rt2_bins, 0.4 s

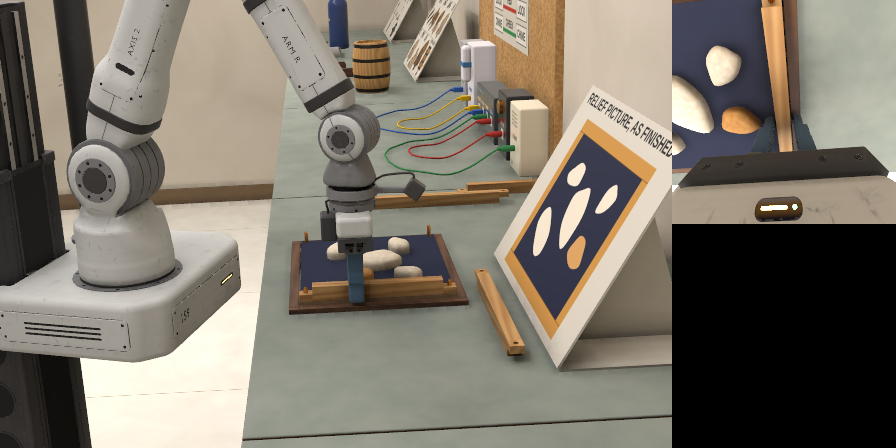R 427 -14 24, 0 0 -100, 32 -95 0, 27. Camera 816 -1291 533, -29 91 -30, 95 29 -5

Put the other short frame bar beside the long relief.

0 128 129 147 128 128 128 193
